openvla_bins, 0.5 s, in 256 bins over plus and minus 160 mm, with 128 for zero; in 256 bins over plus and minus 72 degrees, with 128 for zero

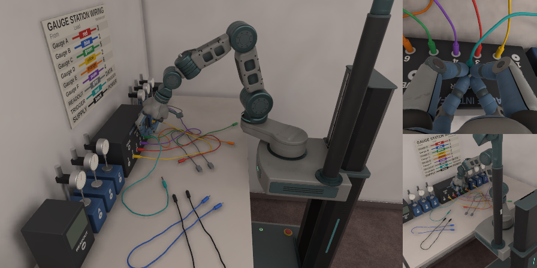R -235 -12 1142, -48 76 43, -61 6 -79, 8, tips 0 -16 156, 14 0 155, 0 11 153, -11 0 153. Base. Camera 1566, 0 -85 -52

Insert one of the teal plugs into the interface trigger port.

127 128 128 128 128 128 0 128 129 127 127 128 127 128 128 128 129 128 127 128 128 128
